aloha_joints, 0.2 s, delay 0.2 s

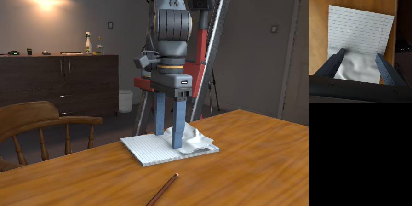R joints -52 42 76 0 62 66, 521 557 21, 0 1 -100, -24 -97 -1, 84. Torso joints 448. Camera 950 1007 264, -63 -74 -24, -77 64 3
[-0.916, 0.727, 1.332, 0.003, 1.077, 1.154, 0.66, 0.448]

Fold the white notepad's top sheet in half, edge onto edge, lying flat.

[-0.917, 0.722, 1.335, 0.001, 1.074, 1.151, 0.66, 0.448]
